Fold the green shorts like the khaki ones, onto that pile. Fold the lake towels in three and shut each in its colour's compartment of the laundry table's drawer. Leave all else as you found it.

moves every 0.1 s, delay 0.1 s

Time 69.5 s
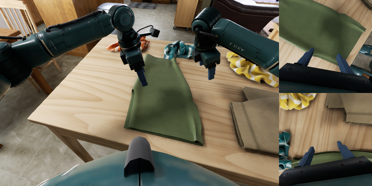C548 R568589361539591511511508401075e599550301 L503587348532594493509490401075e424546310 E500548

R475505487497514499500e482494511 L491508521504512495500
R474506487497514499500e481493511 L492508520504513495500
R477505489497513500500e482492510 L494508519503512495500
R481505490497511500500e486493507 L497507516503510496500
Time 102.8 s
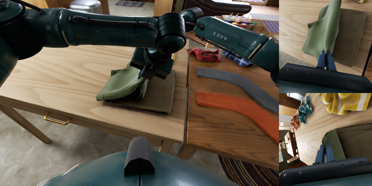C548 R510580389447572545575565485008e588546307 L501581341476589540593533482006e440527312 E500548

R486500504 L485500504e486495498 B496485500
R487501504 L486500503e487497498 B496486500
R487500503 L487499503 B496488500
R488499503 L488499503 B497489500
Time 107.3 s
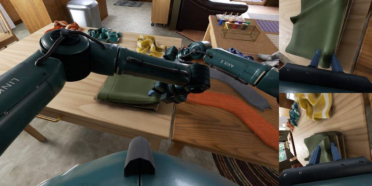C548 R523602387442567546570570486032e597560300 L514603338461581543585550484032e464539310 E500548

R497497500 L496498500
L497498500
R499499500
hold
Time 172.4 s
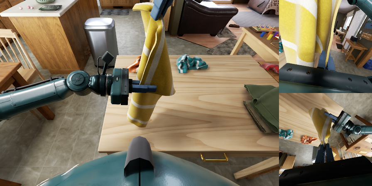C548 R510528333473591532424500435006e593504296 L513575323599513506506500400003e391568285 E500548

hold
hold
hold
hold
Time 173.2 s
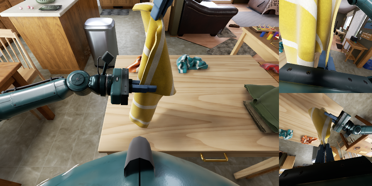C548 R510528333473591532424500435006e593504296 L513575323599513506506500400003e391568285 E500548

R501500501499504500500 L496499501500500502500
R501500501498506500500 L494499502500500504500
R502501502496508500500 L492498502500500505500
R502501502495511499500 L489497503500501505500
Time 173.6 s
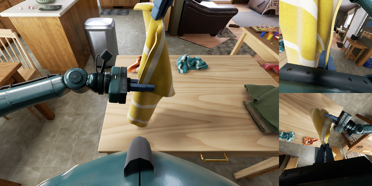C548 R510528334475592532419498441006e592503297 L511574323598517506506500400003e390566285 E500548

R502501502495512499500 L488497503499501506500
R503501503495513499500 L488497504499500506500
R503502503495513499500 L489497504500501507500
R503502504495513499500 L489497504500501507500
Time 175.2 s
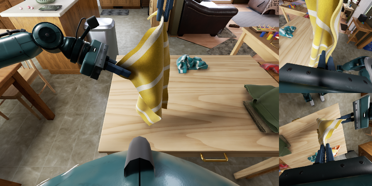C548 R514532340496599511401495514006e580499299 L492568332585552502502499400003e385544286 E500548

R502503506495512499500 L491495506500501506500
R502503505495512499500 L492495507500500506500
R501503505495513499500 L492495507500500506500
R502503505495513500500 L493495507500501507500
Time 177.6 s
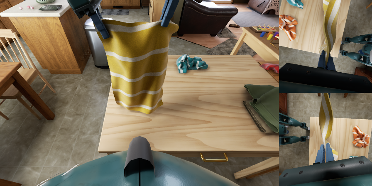C548 R517542358473596496474497597006e579507304 L474550356533594499502499400003e407517301 E500548

R501505510498513503500 L496492513500500508500
R501505509498512503500 L496493512500500507500
R501504507498510503500 L496493511500500506500
R501503506499508503500 L498494508501500505500
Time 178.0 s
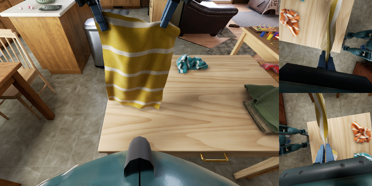C548 R518545362468595498493500600006e580509305 L472547361522598499501499400003e416513303 E500548

R501502504500505502500 L499496505501500504500
R500501502
R500500500500501500500
hold
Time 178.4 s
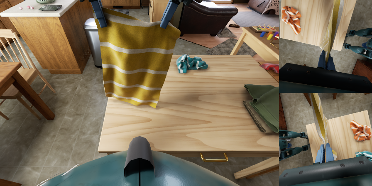C548 R518545364466594500499500600006e581510305 L471545363517599500502499400003e420511304 E500548

hold
R500500500 L500500500
hold
hold
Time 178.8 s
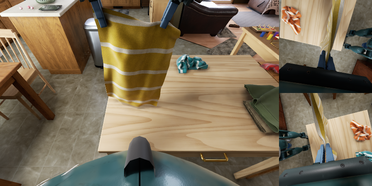C548 R518545364466594500499500600006e581510305 L471545363517598500502500400003e420511304 E500548

hold
hold
hold
hold
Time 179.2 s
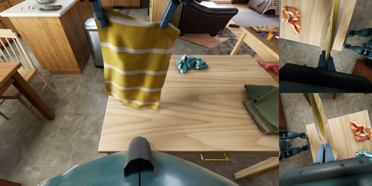C548 R518545364466594500499500600006e581510305 L471545363517598500502500400003e420512304 E500548

hold
hold
hold
hold
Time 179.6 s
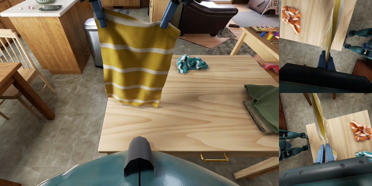C548 R518545364466594500499500600006e581510305 L471545363517598500502500400003e420512304 E500548

hold
hold
hold
hold
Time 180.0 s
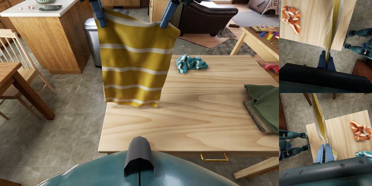C548 R518545364466594500499500600006e581510305 L471545363517598500502500400003e420512304 E500548

hold
hold
hold
hold
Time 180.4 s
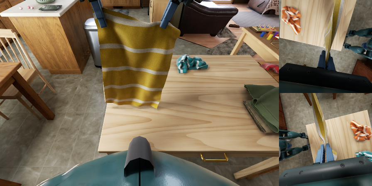C548 R518545364466594500499500600006e581510305 L471545363517598500502500400003e420512304 E500548

hold
hold
hold
hold
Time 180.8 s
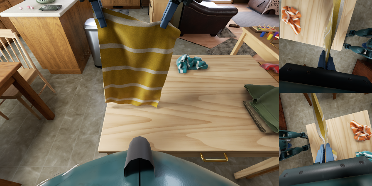C548 R518545364466594500499500600006e581510305 L471545363517598500502500400003e420512304 E500548

hold
hold
hold
hold
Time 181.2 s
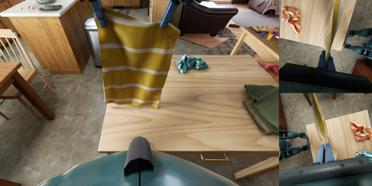C548 R518545364466594500499500600006e581510305 L471545363517598500502500400003e420512304 E500548

hold
R500496504501500500500 L500498504501500500500
R501493508504500500500 L501495509504500500500
R502490514507500500500 L502492514507500500500
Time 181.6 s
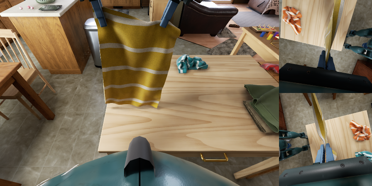C548 R518544365466594501499499600006e581510305 L471545365517598501502501400003e420511304 E500548

R503487518509500500500 L502491518510501500500
R503486522511500500500 L502491522512501499500e503494499
R502487525513500499500 L502492524513500499500
R501490526514500499500 L501493525514500500500
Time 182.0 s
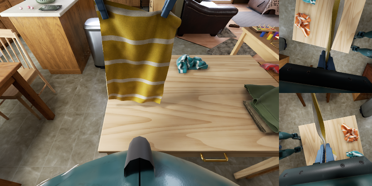C548 R519539373466593514499485599006e579508305 L472541373518597515501515401003e422510304 E500548

R501494526514500500500 L501495526514500500500
R501498527514500500500 L500499527514500500500
R501501529514500500500e498500501 L500502529514500500500
R500503530513500500500e497503501 L500504530514500500500
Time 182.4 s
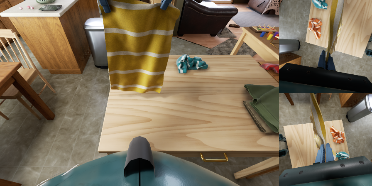C548 R519537384466588533499465594006e577508305 L472540384518592534501535406003e423510305 E500548

R500504529514500500500 L500505529514500500500
R500507524514500500500 L500507524514500500500
R501510517513500501500 L500509517513500500500
R500516507509500501500 L500516507509500500500e486506497
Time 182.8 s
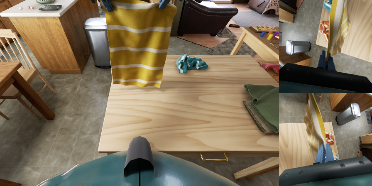C548 R519540396466580549499447585006e577510306 L472543395517584552501552415003e423513306 E500548

R500523499 L500523499505500499500e485506497
R500526492500500500500 L499525492501500500500
R500524487498500500500 L499524487498500500500
R501520480496500500500 L500520479496500500500
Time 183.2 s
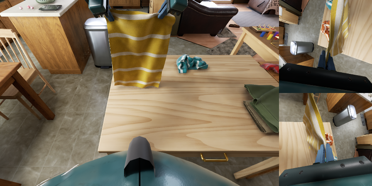C548 R519550394465578553499444583006e584514305 L472553393518581556501556417003e415516304 E500548

R501517473495500500500 L500518473495500500500
R501516469495500500500 L500516469495500500500
R500516468495500500500 L500516468495500500500
R500517470495500500500 L500517470495500500500e486500493
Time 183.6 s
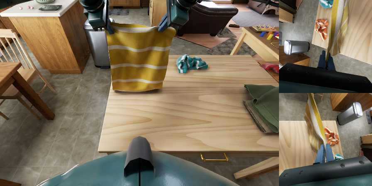C548 R520557383465581548499448586006e590514303 L472560383518584551501551414003e410518302 E500548

R500518472494500500500 L500519472494500500500e489500494
R500520474493500500500 L501519474493500500500
R500521474493500500500e507500496 L500520475493500500500
R500521475494500500500 L500521476493500500500
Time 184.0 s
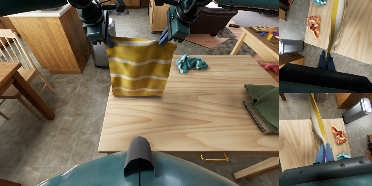C548 R520565371465584541499456590006e596514300 L472568371518588544501544410003e405518300 E500548

R500520476494500500500 L500521475493500500500
R500522476493500500500 L501521475493500500500
R500522476493500500500 L500522475494500500500
R501522476494500500500 L500523476494500500500
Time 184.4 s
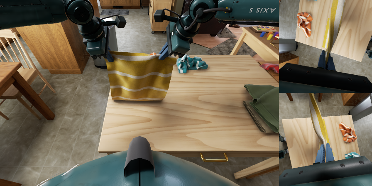C548 R520574361466588533499465593006e599515298 L473577360518592535502536407003e401521298 E500548

R500522476494499500500 L500522477493500500500
R500522476493499500500 L500522477493500500500e497505499
R500522476493500500500 L501522477493500500500e497505499
R500521476494500499500 L501521476494500500500e495506498
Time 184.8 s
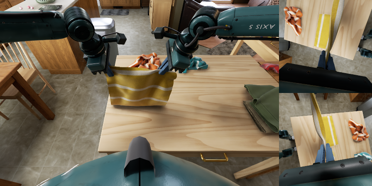C548 R520585349465591524499474597006e602519297 L473588349518595526502526403003e399525297 E500548

R501521477495500499500 L500522476495500500500e495507498
R501521477495500500500 L500522477495500500500
R501523477495500500500 L500522477495500500500
R500523477495500500500 L500522477494500500500
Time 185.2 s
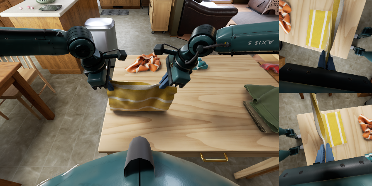C548 R521593340466592518499481598006e603521297 L473596340518596520502520402003e397527297 E500548

R500522478496500500500e502506500 L500522477494500500500
R500522477496500500500e502506500 L500522478495500500500
R500522477495500500500e501506501 L500522478495500500500
R500522478495500500500 L500522477495500500500
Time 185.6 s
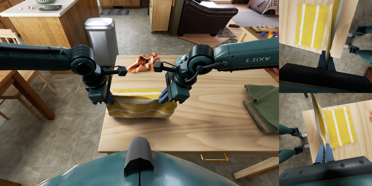C548 R521603330466593512499487599006e604524297 L473606330518598513502513401003e396531297 E500548

R500522478495500500500 L500523478495500500500
R500521480496500500500 L500522480496500500500
R500518483496500500500 L500518483496500500500
R500513487 L500513486
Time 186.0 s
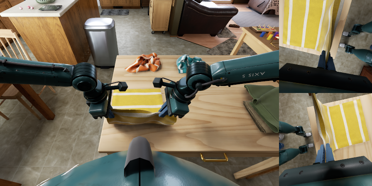C548 R521612321466594506499493600006e604528298 L473615321518598507502506400003e396536297 E500548

R501509491498500500500 L500509491498500500500
R500504495 L500505495
hold
R500500500
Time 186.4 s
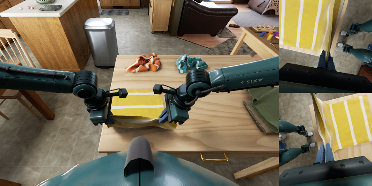C548 R521615318466594503499496600006e604530298 L473619318518598504502504400003e395539296 E500548

hold
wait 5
Re500500499 Le500499500
R500499500 L500499500
Re502504498 Le498504498
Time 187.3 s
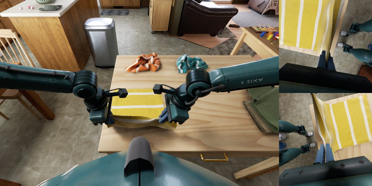C548 R521615318466594504499496600006e604529298 L473618318518598505502504400003e396537297 E500548

Re503506497 Le497507498
Re503508496 Le497509498
Re503509496 Le498508497
Re503510496 Le497509497
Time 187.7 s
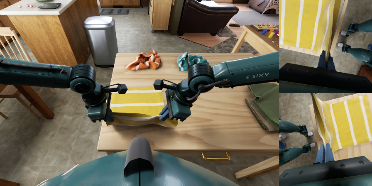C548 R521609318466594504499496600006e605527297 L473612318518598505502504400003e395535296 E500548

Re503510496 Le498509497
Re503510495 Le498510497
Re503511495 Le498511497
Re503512495 Le498511497
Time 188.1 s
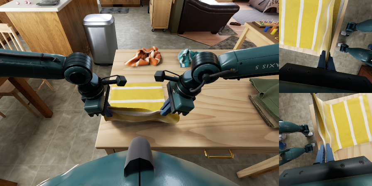C548 R521601318466594504499496600006e607523295 L473604318518598504502504400003e394531295 E500548

Re502512495 Le498511497
Re502513495 Le498512497
Re502513495 Le498512497
Re502512495 Le499511497
